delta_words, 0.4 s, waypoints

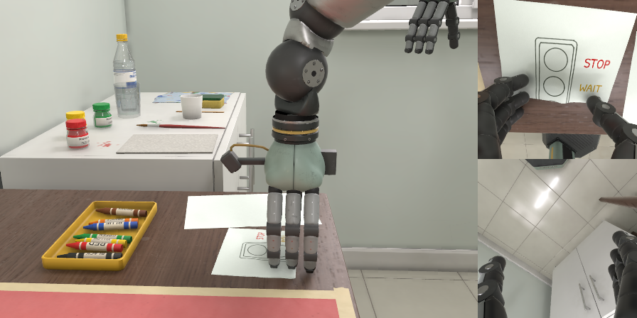R 425 81 1088, 0 100 0, -76 0 -66, 126, tips 0 -75 145, 23 74 147, 0 74 147, -23 74 147. L 70 310 617, 0 100 -1, 13 1 99, 71, tips 0 46 145, 23 -42 146, 0 -43 146, -23 -50 146. Camera 1088, 0 29 96, 100 1 0

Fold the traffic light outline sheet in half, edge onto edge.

R left 1 down 1 tipaway 0 L near 1 tipaway 0 open 2t500501500i500498500m500498500r500506501
